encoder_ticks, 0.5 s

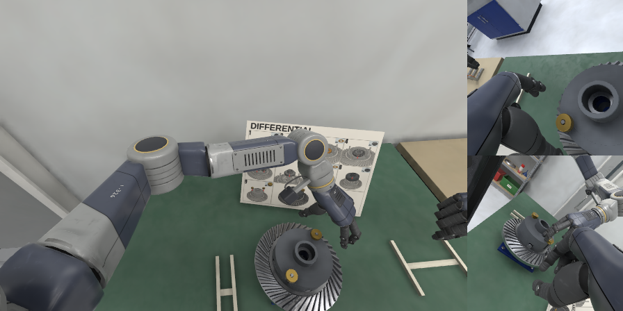R joints 84 82 -94 58 133 -114 -119, 325 -453 227, -5 33 -94, -17 93 33, 5, tips 15 32 124, 16 61 125, 7 43 74, -10 41 66, -21 39 60. L joints -13 75 -83 63 105 -68 -59, 352 -212 179, 0 0 -100, 60 80 0, 96, tips 15 12 123, 23 -105 125, 6 -105 125, -10 -40 66, -21 -39 60. Torso joints 694. Base. Camera 112 1 703, 67 4 -74, 5 -100 0
3008,2984,978,2703,3566,750,694,5,15,32,124,16,61,125,7,43,74,-10,41,66,-21,39,60,1905,2905,1102,2760,3241,1277,1372,96,15,12,123,23,-105,125,6,-105,125,-10,-40,66,-21,-39,60,694,0,0,2048

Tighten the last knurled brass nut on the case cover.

3008,2985,978,2704,3566,750,695,5,15,32,124,15,61,125,7,43,75,-10,41,66,-21,39,60,1976,2917,1040,2904,3137,1421,1668,74,15,-4,124,24,-90,126,6,-91,125,-10,-40,66,-21,-39,60,693,0,0,2048
